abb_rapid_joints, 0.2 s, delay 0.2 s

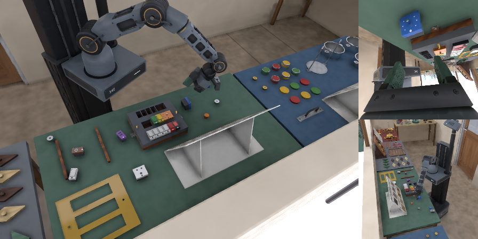R joints -29 54 77 -12 87 -16, 466 176 128, -42 -47 -78, 75 -66 -1, 68. Torso joints 568. Base. Camera 878 -543 919, -33 53 -78, 80 59 6
MoveAbsJ [-28.6,53.9,77.1,-12.3,86.5,-15.7], vmax, fine, tool0;
g_MoveTo 67.9;
Set_torso [568.3];
Set_base [0.0,0.0,0.0];

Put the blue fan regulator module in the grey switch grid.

MoveAbsJ [-31.3,63.4,69.3,-17.0,88.2,-18.2], vmax, fine, tool0;
